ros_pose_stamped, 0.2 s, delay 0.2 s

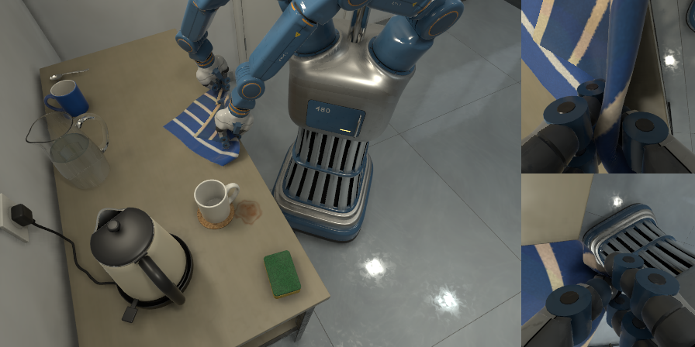R 187 -396 831, -22 15 -96, -84 48 27, 0, tips 0 -3 115, 21 6 118, -20 6 119. L 400 -280 838, 17 -33 -93, -47 80 -37, 0, tips 0 3 116, 20 -5 118, -21 -3 117. Camera 951 52 1584, -51 -22 -83, -33 94 -4
right_pose: {position: {x: 0.1867, y: -0.3964, z: 0.8310}, orientation: {x: 0.497, y: -0.857, z: -0.124, w: 0.059}}
right_gripper: {position: 0.0000}
right_thumb: {thumb_x: 0.0000, thumb_y: -0.0030, thumb_z: 0.1150}
right_index: {index_x: 0.0205, index_y: 0.0060, index_z: 0.1181}
right_middle: {middle_x: -0.0200, middle_y: 0.0062, middle_z: 0.1186}
left_pose: {position: {x: 0.4005, y: -0.2796, z: 0.8376}, orientation: {x: -0.256, y: 0.948, z: -0.187, w: 0.040}}
left_gripper: {position: 0.0000}
left_thumb: {thumb_x: 0.0000, thumb_y: 0.0033, thumb_z: 0.1155}
left_index: {index_x: 0.0203, index_y: -0.0047, index_z: 0.1179}
left_middle: {middle_x: -0.0205, middle_y: -0.0028, middle_z: 0.1169}

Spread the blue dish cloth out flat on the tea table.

right_pose: {position: {x: 0.1897, y: -0.3947, z: 0.8327}, orientation: {x: 0.497, y: -0.857, z: -0.124, w: 0.060}}
right_thumb: {thumb_x: 0.0000, thumb_y: 0.0015, thumb_z: 0.1120}
right_index: {index_x: 0.0150, index_y: 0.0023, index_z: 0.1161}
right_middle: {middle_x: -0.0150, middle_y: 0.0019, middle_z: 0.1160}
left_pose: {position: {x: 0.4046, y: -0.2787, z: 0.8483}, orientation: {x: -0.247, y: 0.946, z: -0.204, w: 0.042}}
left_thumb: {thumb_x: 0.0000, thumb_y: -0.0079, thumb_z: 0.1062}
left_index: {index_x: 0.0151, index_y: 0.0062, index_z: 0.1115}
left_middle: {middle_x: -0.0154, middle_y: 0.0048, middle_z: 0.1127}
